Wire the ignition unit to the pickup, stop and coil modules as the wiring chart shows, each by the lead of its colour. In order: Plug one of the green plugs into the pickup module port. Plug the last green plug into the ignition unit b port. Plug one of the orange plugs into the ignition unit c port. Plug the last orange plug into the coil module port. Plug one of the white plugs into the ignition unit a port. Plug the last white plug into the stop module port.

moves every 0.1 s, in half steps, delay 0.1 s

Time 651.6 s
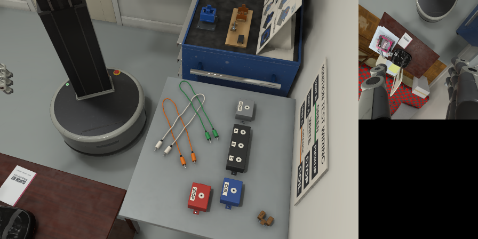C557 R358663382500600500595500530152t500408676i530590678m500590678r470590678e358561475

hold
B504500503
B513500509
B525500518
B536501528
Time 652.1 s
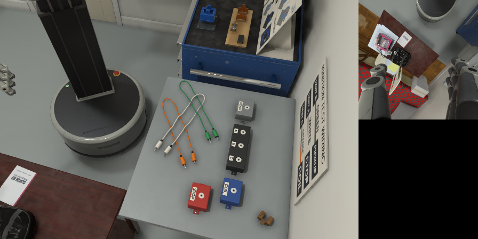C557 R362663379500600499595500531152t500408676i530590678m500590678r470590678e360560473

R505502496 B546502536
B555502540
B560502543
B563503546
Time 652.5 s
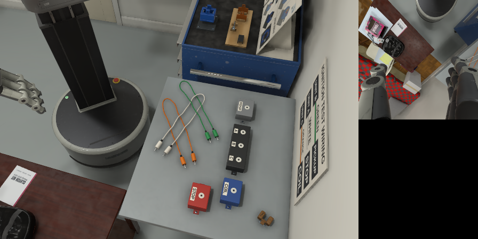C557 R389663360500600500591500542152t500408676i530590678m500590678r470590678e374560455

B563503547
B560502544
B555502540
B548502536
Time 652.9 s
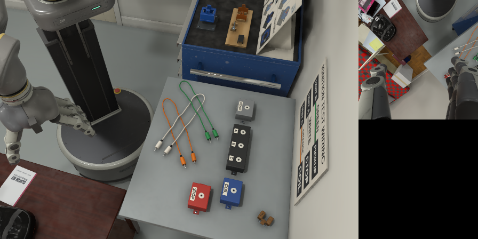C557 R425663339500600500584500554152t500408676i530590678m500590678r470590678e398561432

B538501528
B526501518
B514501510
R494498502
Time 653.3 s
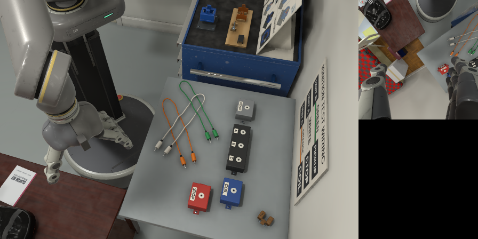C557 R447664330499600500579500561152t500408676i530590678m500590678r470590678e415561418

hold
hold
hold
hold
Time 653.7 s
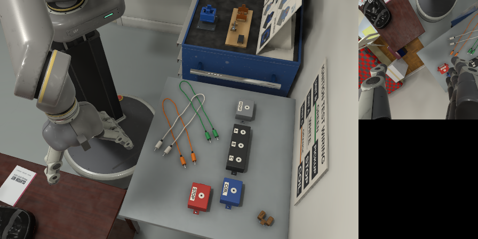C557 R446663330500600500580500561152t500408676i530590678m500590678r470590678e415561418

hold
hold
Ri500502499r500502499 B500500500
Ri500511495r500511495
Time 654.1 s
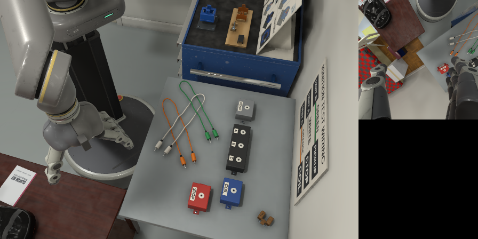C557 R446663330500600500579500561152t500408676i530590678m500590678r470590678e415561418

Ri500517491r500517491
Ri500523487r500523487
Ri500521487r500521487
Ri500518487r500518487
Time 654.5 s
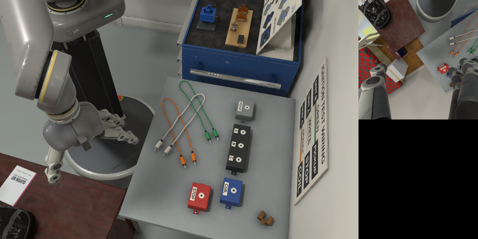C557 R446663330500600500579500561152t500407676i530611668m500590678r470611668e415561418

hold
hold
Ri500504496r500504496
R508500507497494500500t500509500i500503497m500492500r500503497
R523502521494486499500t500512500m500488500
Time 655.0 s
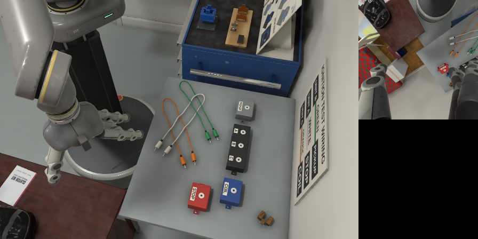C557 R447664331500600499578500562152t500409676i530621660m500588679r470621660e415560418

R539508536493474500500t500511500m500489500
R553514548488462501500t500509499m500490499
R562520554486452501500t500508499i500504496m500489499
R563526556484448502500t500507500m500489500r500504496
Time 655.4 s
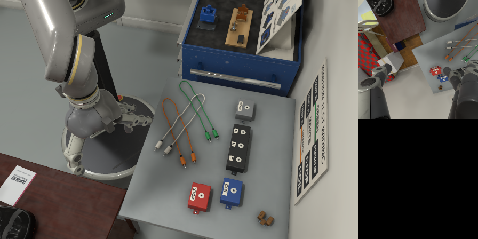C557 R456666339501600492563505578129t500422676i530620661m500574678r470621661e416557423

R560530555482448503500t500506500m500488500
R562532554481446504500t500507500m500488500
R559532553480446507500t500508500m500488500
R558534552482448509500t500508499m500488500
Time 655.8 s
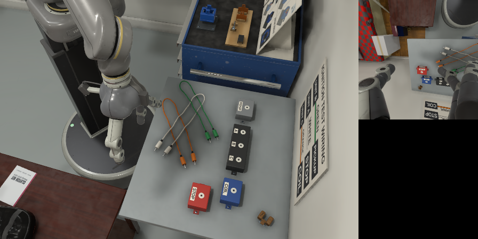C557 R470673350503598479525519595107t500429676i530620661m500560678r470620661e418552431

R557536550481448511500t500508500m500488499
R557540550479448513500t500509500m500488494
R557540550479448513500t500509500m500488488
R555540551479448515500t500510500m500487484
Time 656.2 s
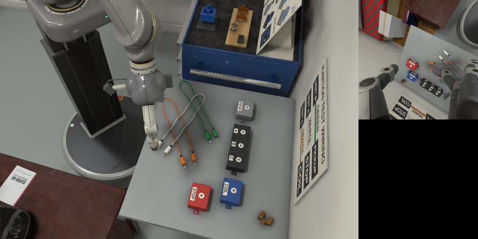C557 R483681361506594466484534593082t500438676i530620661m500544674r470620661e424551436

R554542550479450518500t500510500m500489488
R554542547480450520500t500510499m500490494
R554542547478450521500t500511492m500490498
R551544547478452524500t500512487m500494499
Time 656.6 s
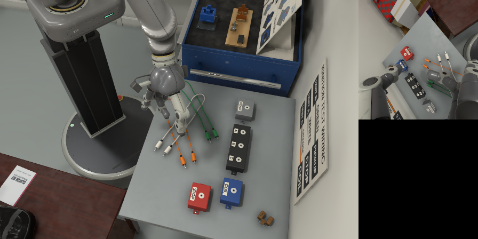C557 R495690372508589455445542572057t500450676i530620661m500530661r470620661e435553439

R551546547476454525500t500512484m500495500
R551548547476454525500t500512488
R550546545476456528500t500509493
R549548543474456529500t500507498
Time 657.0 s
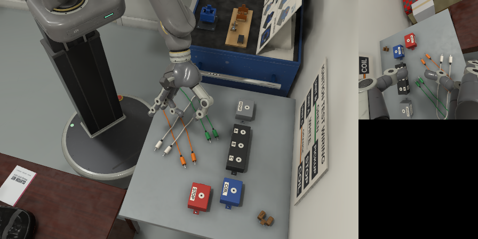C557 R506701382510582444416538539035t500466659i530620661m500524660r470620661e451559444

R551550542475458531500t500505500
R548552542476460532500t500505501
R547554540475460533500t500504500i500504496m500498499r500504496
R545556541473460534500t500505499i500502498m500495498r500502498
